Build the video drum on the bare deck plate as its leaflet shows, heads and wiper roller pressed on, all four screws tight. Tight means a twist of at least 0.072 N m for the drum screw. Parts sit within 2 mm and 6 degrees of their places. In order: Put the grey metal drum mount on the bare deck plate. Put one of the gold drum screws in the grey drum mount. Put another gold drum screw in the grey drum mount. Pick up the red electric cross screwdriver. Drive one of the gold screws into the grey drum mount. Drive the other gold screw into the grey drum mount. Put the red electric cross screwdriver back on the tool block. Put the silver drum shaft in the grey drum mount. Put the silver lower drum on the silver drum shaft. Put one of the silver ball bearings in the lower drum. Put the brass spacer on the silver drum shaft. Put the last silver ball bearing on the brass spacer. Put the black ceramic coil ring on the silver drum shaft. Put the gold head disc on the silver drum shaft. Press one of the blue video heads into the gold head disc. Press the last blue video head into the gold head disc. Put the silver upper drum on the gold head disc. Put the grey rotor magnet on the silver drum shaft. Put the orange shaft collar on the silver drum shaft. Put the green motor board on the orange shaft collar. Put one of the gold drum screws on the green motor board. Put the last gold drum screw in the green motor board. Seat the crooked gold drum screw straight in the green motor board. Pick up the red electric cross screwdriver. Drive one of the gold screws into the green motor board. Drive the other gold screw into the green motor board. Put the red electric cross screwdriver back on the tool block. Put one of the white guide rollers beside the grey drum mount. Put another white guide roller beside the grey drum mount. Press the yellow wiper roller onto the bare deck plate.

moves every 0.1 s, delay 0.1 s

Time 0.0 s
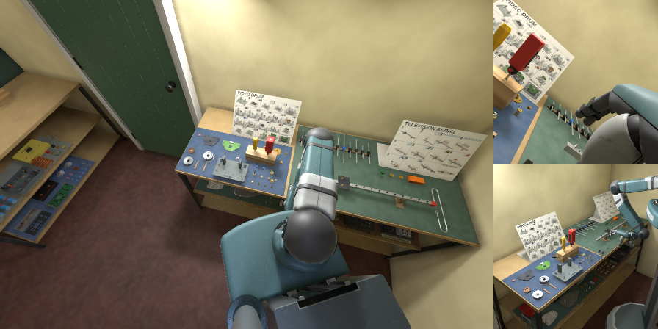C558 R555727346513588546532453582096t515488623i521606624m504606625e563631356 E485559

hold
R500500501
R502501505499500500500
R504502512497500501500
R507503520495500501500
R509502527493500502500
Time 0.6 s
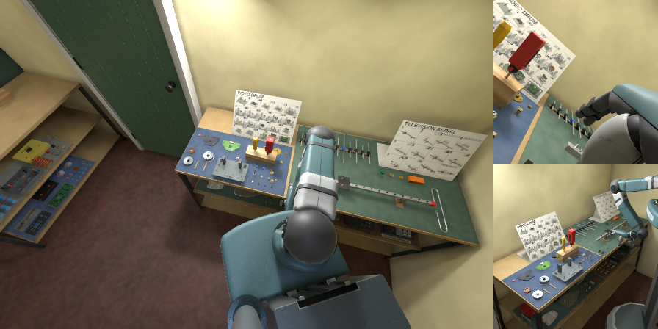C558 R557727349512589543532455583096t515488623i521606624m504606625e564625357 E485559

R511499532492500502500
R512495536490499502500
R513491538489499503500
R513485538488500503500
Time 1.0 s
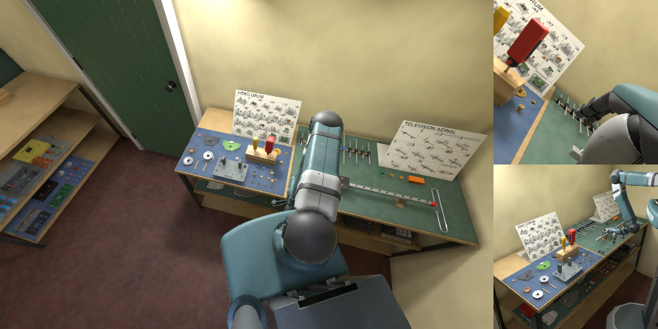C558 R561727363509594531533467589096t515488623i521606624m504606625e564605358 E485559

R513479536488499503500
R511474533488499503500
R510471528489499503500
R508470523490500503500
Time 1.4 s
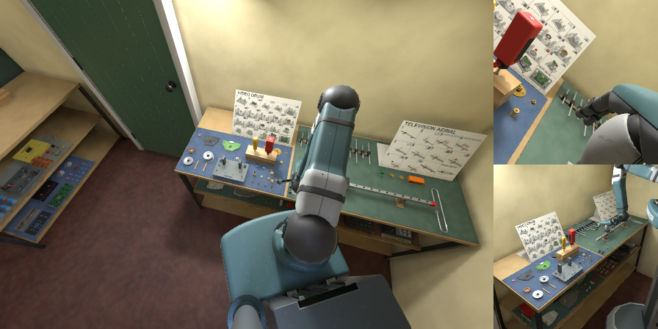C558 R566718378504599515533484593096t515488623i521606624m504606625e562580352 E485559

R506471518491500503500
R505473513492499502500
R503478509494499501500
R502485505496500501500
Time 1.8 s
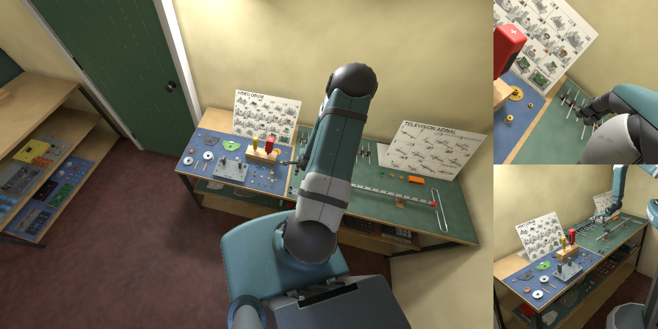C558 R569706384501600503533497595096t515488623i521606624m504606625e560566345 E485559

R501493502
hold
R500500500
hold
hold
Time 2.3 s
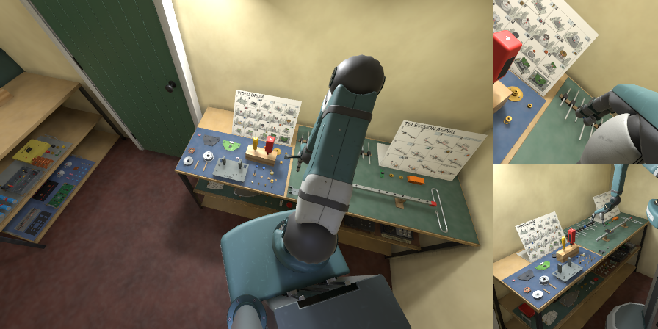C558 R569703385500600500533500595096t515488623i521606624m504606625e559564344 E485559

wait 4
R500499500e498500496
Re498500494
Re497500494
Re497500495
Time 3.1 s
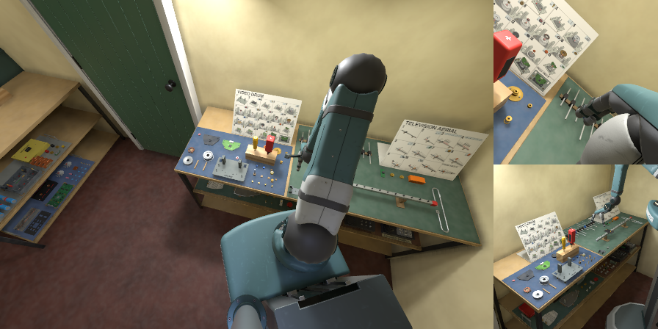C558 R569701385500600500533500595096t515488623i521606624m504606625e559561342 E485559

Re498501494
Re497501493
Re496502492
Re496502491
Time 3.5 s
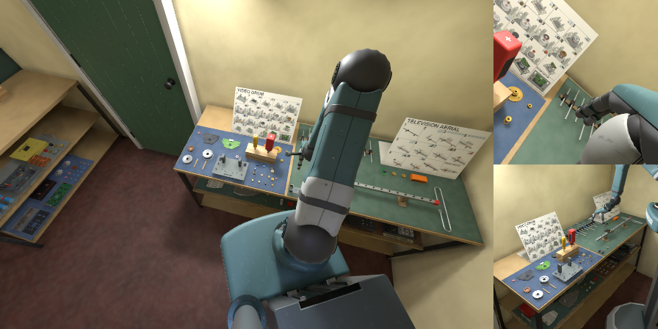C558 R569696385500600500533500595096t515488623i521606624m504606625e557558339 E485559

Re496502490
Re496502489
Re497502492
Re495504488
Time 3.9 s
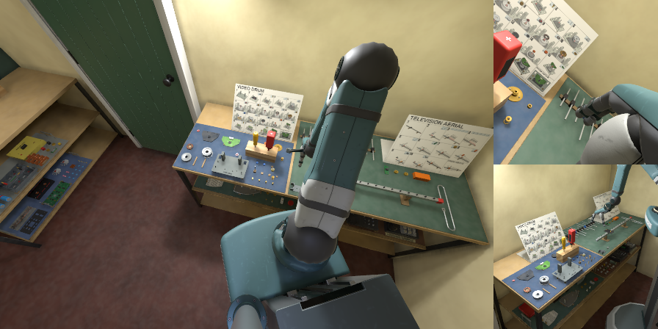C558 R569691385500600500533500595096t515488623i521606624m504606625e556554336 E485559

Re494505484
Re494505483
Re494505482
Re496503490
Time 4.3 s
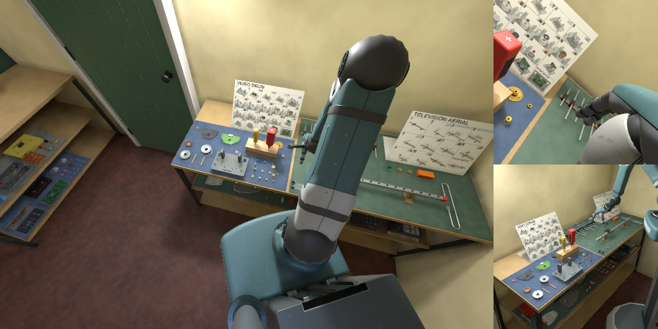C558 R569683385500600500533500595096t515488623i521606624m504606625e554547330 E485559

Re495505487
Re494508482
Re493508481
Re493509480
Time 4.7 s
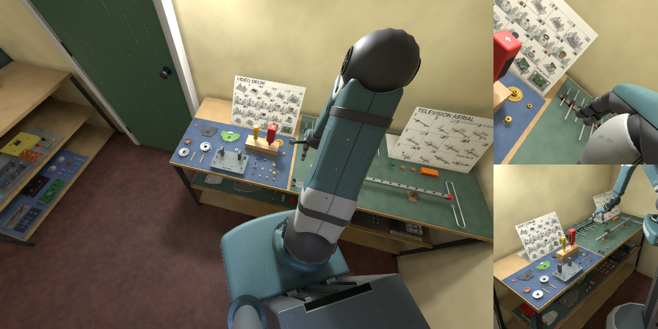C558 R569676385500600500533500595096t515488623i521606624m504606625e552543323 E485559

R500499501e493509481
Re492513475
Re494509484
Re496507488
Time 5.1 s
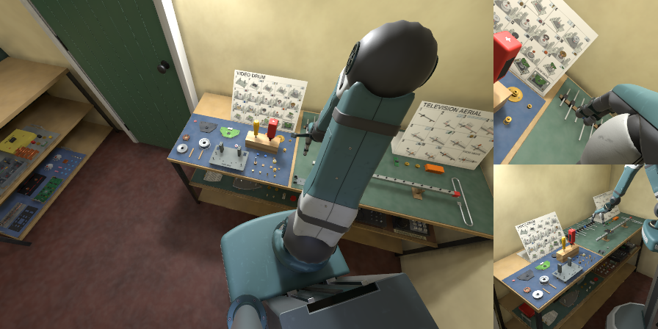C558 R569668385500600500533500595096t515488623i521606624m504606625e550538318 E485559

Re496508488
Re496508487
Re496508487
Re496508486
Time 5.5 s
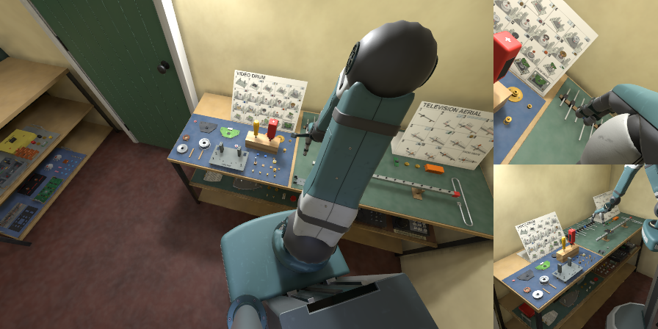C558 R569669385500600500533500595096t515488623i521606624m504606625e550538318 E485559

Re496508486
Re496508486
Re495508486
Re495508486
Re495508486
Re495508486
Re495508486
Re495508486
Re495508486
Re495508486
Re495508486
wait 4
R500499500e499502496
Re497503493
hold
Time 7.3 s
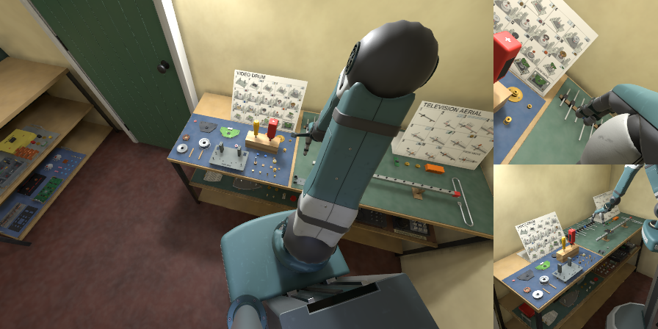C558 R569667385500600500533500595096t515488623i521606624m504606625e550537317 E485559

Re497505491
Re496507489
Re496508488
Re496508487
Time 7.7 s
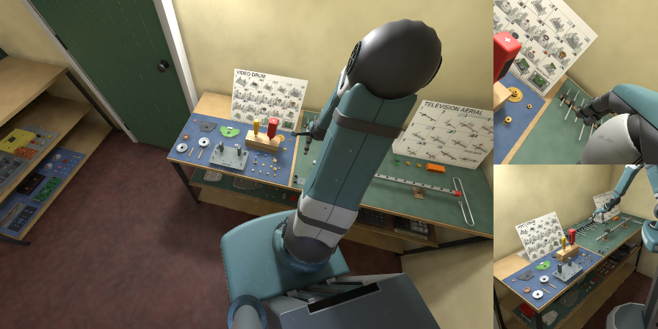C558 R569667385500600500533500595096t515488623i521606624m504606625e550537316 E485559

Re496508487
Re496508487
Re496508487
Re496508487
Re496508487
Re496508487
Re496508487
Re496508487
Re496508487
Re496508487
Re496508487
Re496508487
Re496508487
Re496508487
Re496508487
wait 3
B500500504
B500500510
B500500517
B499500523
